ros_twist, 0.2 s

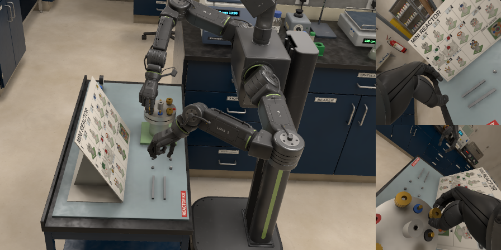R 450 40 168, 1 0 -100, 25 97 0, 22, tips 13 20 105, 20 54 105, 5 55 105, -8 34 56, -18 33 50. L 408 372 206, 0 0 -100, -100 0 0, 33, tips 12 -17 104, 20 -62 106, 5 -62 105, -8 -34 55, -18 -33 50. Base. Camera 452 1534 1146, -8 -82 -57, -100 4 8

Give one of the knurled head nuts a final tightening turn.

right_twist: {linear: {x: 0.001, y: 0.002, z: -0.001}, angular: {x: -0.01, y: 0.01, z: 0.02}}
right_gripper: {position: 0.006}
right_thumb: {thumb_x: 0.004, thumb_y: 0.060, thumb_z: -0.014}
right_index: {index_x: 0.000, index_y: 0.000, index_z: 0.000}
right_middle: {middle_x: 0.000, middle_y: -0.019, middle_z: -0.008}
right_ring: {ring_x: 0.000, ring_y: 0.000, ring_z: -0.005}
right_little: {little_x: 0.000, little_y: 0.000, little_z: 0.000}
left_twist: {linear: {x: 0.000, y: 0.000, z: 0.000}, angular: {x: 0.00, y: 0.00, z: 0.00}}
left_gripper: {position: 0.032}
left_thumb: {thumb_x: 0.000, thumb_y: 0.000, thumb_z: 0.000}
left_index: {index_x: 0.000, index_y: 0.000, index_z: 0.000}
left_middle: {middle_x: 0.000, middle_y: 0.000, middle_z: 0.000}
left_ring: {ring_x: 0.000, ring_y: 0.000, ring_z: 0.000}
left_little: {little_x: 0.000, little_y: 0.000, little_z: 0.000}
cmd_vel: {linear: {x: 0.000, y: 0.000}, angular: {z: 0.00}}
